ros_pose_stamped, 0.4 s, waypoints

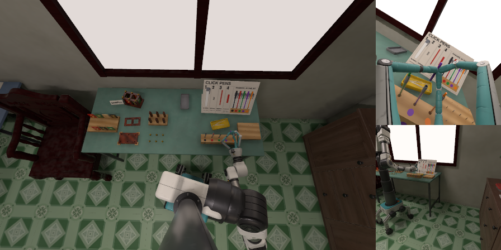R 488 -157 956, 91 42 0, 42 -91 0, 2, tips 0 -8 166, 5 4 168, -5 5 167. Base. Head 17 69. Camera 24 9 2039, 35 11 -93, 30 -95 0
pose: {position: {x: 0.4875, y: -0.1567, z: 0.9564}, orientation: {x: -0.689, y: -0.153, z: -0.691, w: 0.155}}
gripper: {position: 0.0015}
thumb: {thumb_x: 0.0000, thumb_y: -0.0079, thumb_z: 0.1658}
index: {index_x: 0.0049, index_y: 0.0042, index_z: 0.1679}
middle: {middle_x: -0.0054, middle_y: 0.0045, middle_z: 0.1674}
base: {forward: 0.0000, left: 0.0000, turn_left: 0.000}
head: {pan: 0.302, tilt: 1.198}

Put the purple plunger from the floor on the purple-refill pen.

pose: {position: {x: 0.4885, y: -0.1565, z: 0.9391}, orientation: {x: -0.690, y: -0.153, z: -0.691, w: 0.154}}
gripper: {position: 0.0000}
thumb: {thumb_x: 0.0000, thumb_y: -0.0046, thumb_z: 0.1646}
index: {index_x: 0.0010, index_y: 0.0006, index_z: 0.1647}
middle: {middle_x: -0.0019, middle_y: 0.0010, middle_z: 0.1644}
base: {forward: 0.0000, left: 0.0002, turn_left: 0.000}
head: {pan: 0.299, tilt: 1.198}
